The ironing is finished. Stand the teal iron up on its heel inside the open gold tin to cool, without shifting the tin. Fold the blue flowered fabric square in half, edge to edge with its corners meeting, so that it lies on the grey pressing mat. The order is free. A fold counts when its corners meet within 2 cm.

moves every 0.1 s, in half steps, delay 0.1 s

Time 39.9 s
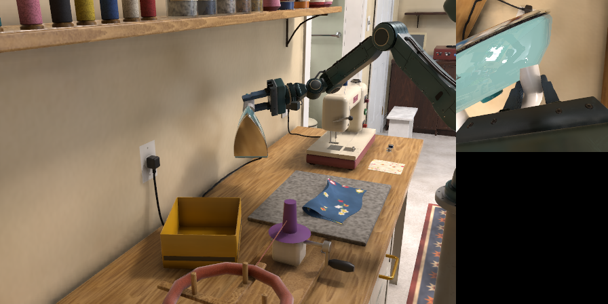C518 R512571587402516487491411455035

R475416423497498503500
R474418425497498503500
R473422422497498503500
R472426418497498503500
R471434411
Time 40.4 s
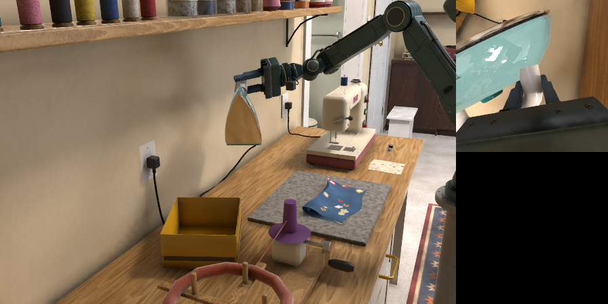C518 R506554571402515486492410457035

R468448406495498502500
R467460403
R466472400495498502500
R466480399
R465488396
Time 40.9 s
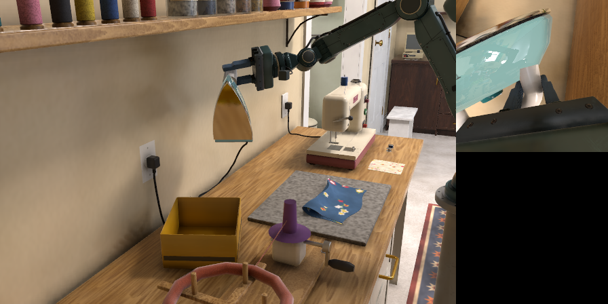C518 R498543548402514485493409460035

R466492394497498501500
R466492394495498502500
R465494396
R465494396
R465494396496498501500
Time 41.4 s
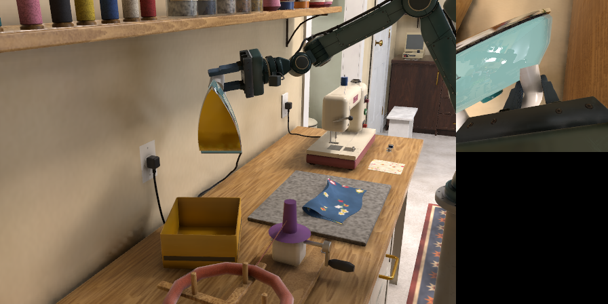C518 R488542520402513484494408462035

R465494396
R465494396496498501500
R467498397495498502500
R467504403
R475528429490500503500
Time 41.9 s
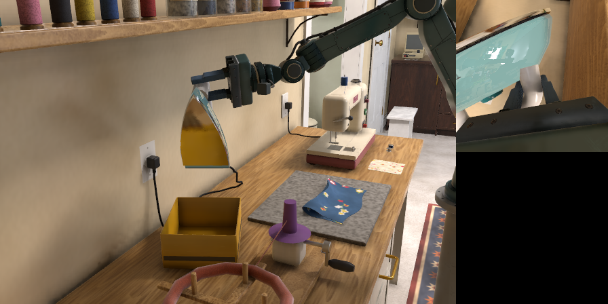C518 R480543495402513483494407465035

R483552460489500502500
R494568494485498501500
R500566513487498500500
R503560522487500500500
R502552518489500502500
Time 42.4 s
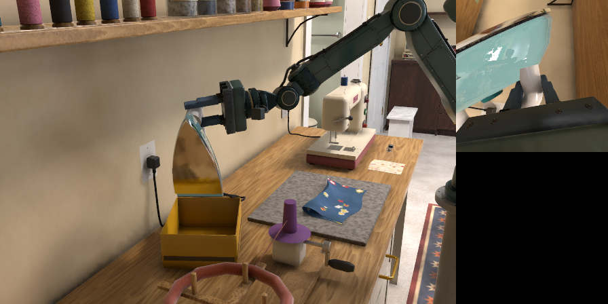C518 R477557489402510482495404473035

R501538515
R500526511493500502500
R502510507
hold
hold
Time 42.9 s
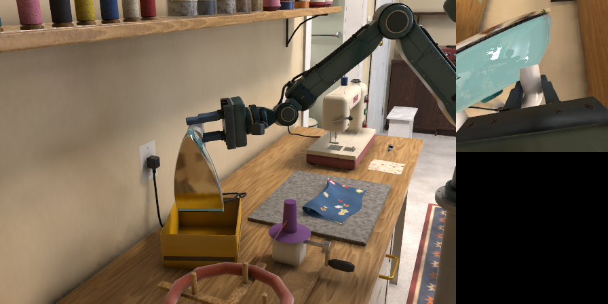C518 R477565491402509481495403478035

hold
hold
hold
R501492498496500501500
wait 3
R501508504495500502500
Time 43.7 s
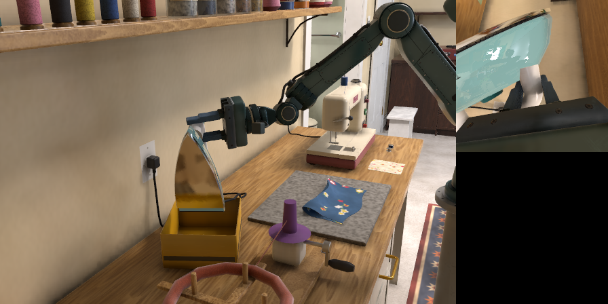C518 R477565491402510482494403478035

R501522509492500504500
R501542515490502503500
R503550516490502503500
R504562518489500502500
R505564521487500502500
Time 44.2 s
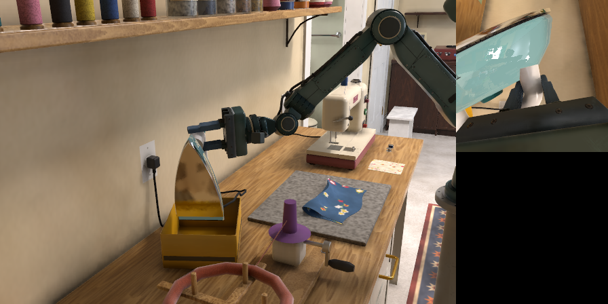C518 R477572494402508482496402482035

R503560520484500503500
R503550514482502502500
R500534511482500502500
R500522506482500502500
R501516504482500502500
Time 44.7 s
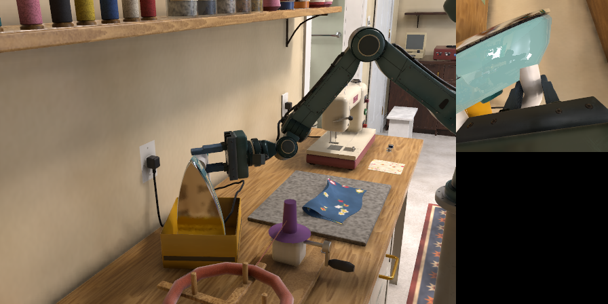C518 R478586498402505482496400493035

R502516501482500502500
R501512503484500503500
R499512502484500503500
hold
hold
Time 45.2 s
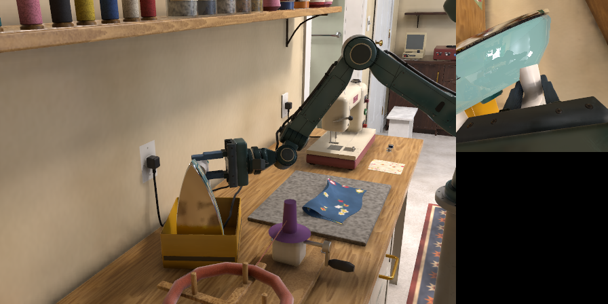C518 R478590498402502482498400502036

hold
hold
R502504501
R502506501
hold
hold
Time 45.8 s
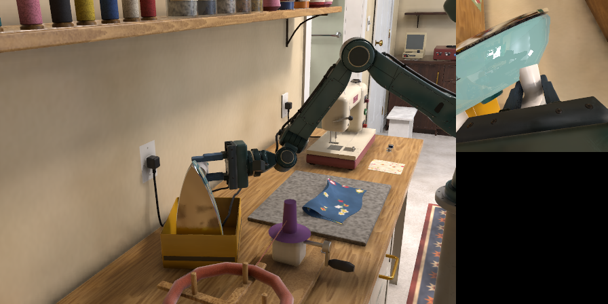C518 R478591498402501482498400504036

hold
R502504507492500499500
R501506515487498500500
R502508524483498500500
R503510527481498500500
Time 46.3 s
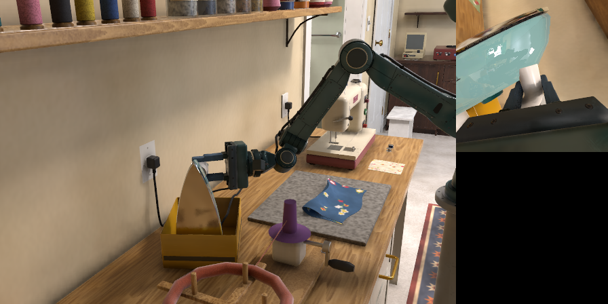C518 R478591500402500481499400508036

R504512531479500499500
R503514533479498499500
R503514533478500501500
R506514532478500501500
R504516529478500501500
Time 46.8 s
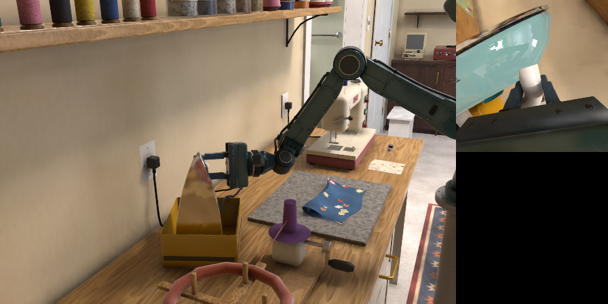C518 R478593508402496481500403523036

R504516529479498499500
R503518527481498500500
R505518523484500498500
R504518518485500499500
R502516511488500498500
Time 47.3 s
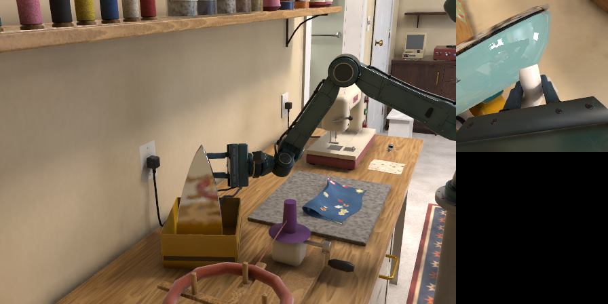C518 R479595515402492481501407536036

hold
hold
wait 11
R501506496
R501502496
R501502496496498499500
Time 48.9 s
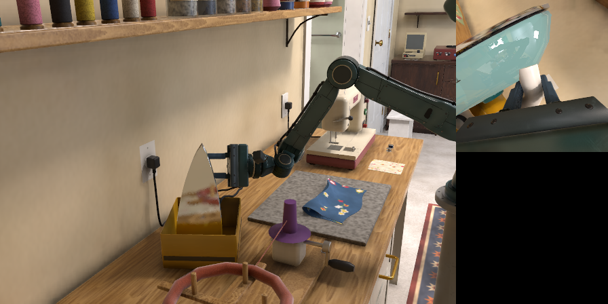C518 R479596516402491482501408539036

hold
R501504496
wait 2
R500502489501500498500
R499500480506502496500
R496500469510502495500
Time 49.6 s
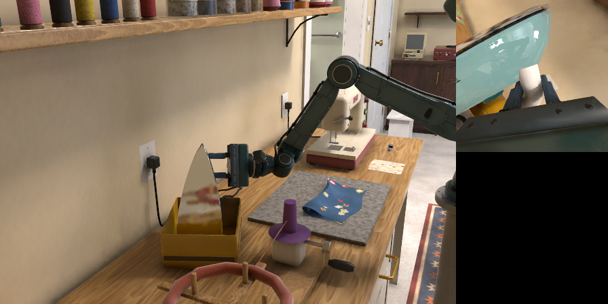C518 R479595516402492482501408538036

R496498464513502494500
R495500462515502493500
R495500460515502493500
R495502462515502495500
R495504462515502495500
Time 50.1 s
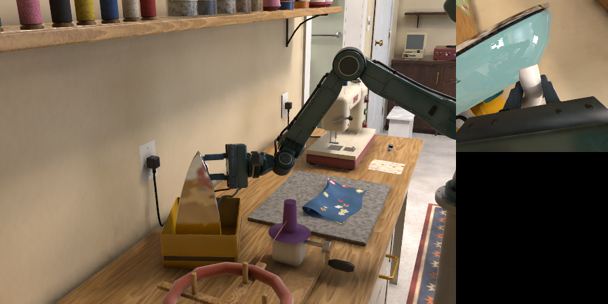C518 R478595509401497483498403526036

R496506464513502494500
R495506466513502494500
R498506471508502495500
R497506478506502496500
hold
